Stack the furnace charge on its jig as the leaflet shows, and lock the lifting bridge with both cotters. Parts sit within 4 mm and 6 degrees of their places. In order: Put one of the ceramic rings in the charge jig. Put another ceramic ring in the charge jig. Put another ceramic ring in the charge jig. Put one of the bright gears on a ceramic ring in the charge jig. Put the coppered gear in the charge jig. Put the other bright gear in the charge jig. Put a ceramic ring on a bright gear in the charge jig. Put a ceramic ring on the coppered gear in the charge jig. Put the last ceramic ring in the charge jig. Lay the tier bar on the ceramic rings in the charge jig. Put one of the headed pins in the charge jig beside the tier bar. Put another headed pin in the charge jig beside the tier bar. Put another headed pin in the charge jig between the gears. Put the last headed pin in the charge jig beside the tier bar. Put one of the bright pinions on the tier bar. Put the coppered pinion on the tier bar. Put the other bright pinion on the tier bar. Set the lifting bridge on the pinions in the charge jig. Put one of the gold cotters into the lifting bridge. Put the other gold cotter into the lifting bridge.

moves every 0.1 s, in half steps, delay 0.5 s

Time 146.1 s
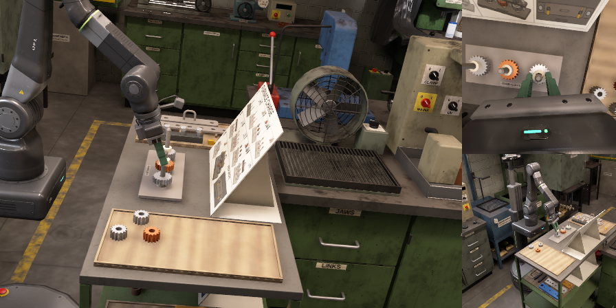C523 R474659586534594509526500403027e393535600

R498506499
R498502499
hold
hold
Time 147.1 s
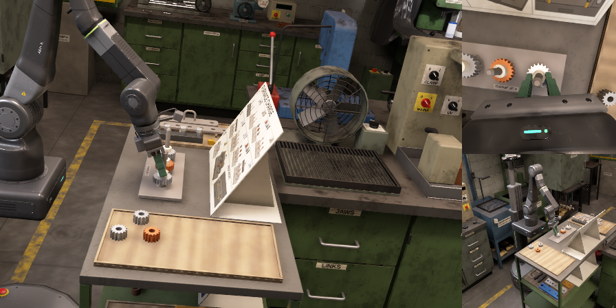C523 R474666585533594509526500403027e400537599

R499492502
R500486500
R498474499
R498460499
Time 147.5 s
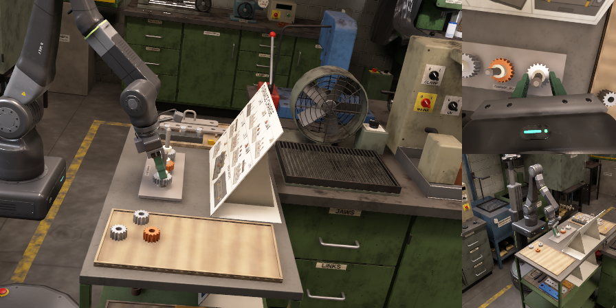C523 R474666585533594509526500403042e400537599

R496446499
R497438501
R500434506
R500438511
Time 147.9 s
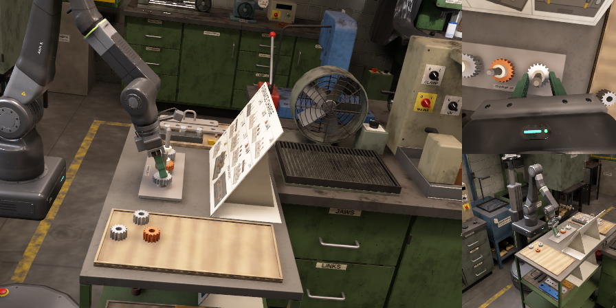C523 R474664585533594509526500403042e398536599

R500446513
R498456512
R498470510
R498484510
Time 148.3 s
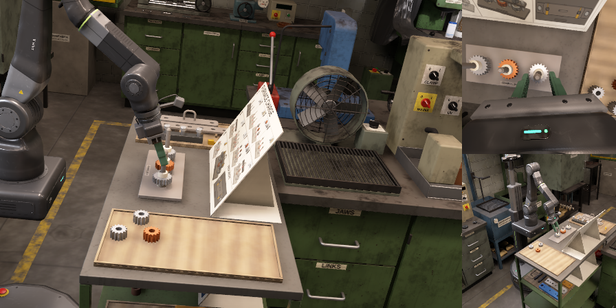C523 R474652585533594509526500403042e387534600

R500494506
hold
hold
hold
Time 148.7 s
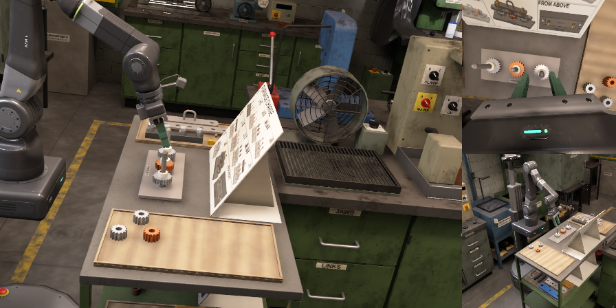C523 R474641588534594509526500403042e379533601

R500500511499502502500
R502500524
R501502543499502504500
R502502558500504506500
